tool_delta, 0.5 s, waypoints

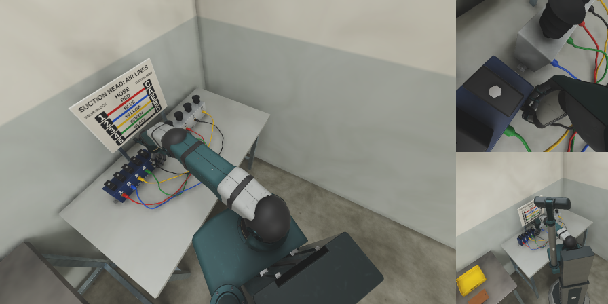R -415 878 511, -35 80 -49, 45 60 66, 11, tips 15 34 124, 24 59 125, 5 61 124. Base. Head -27 56. Camera 935, 0 82 57, 100 0 0

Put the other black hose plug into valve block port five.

R502504502500501499489t505519493i497489496m501491496 B500500500
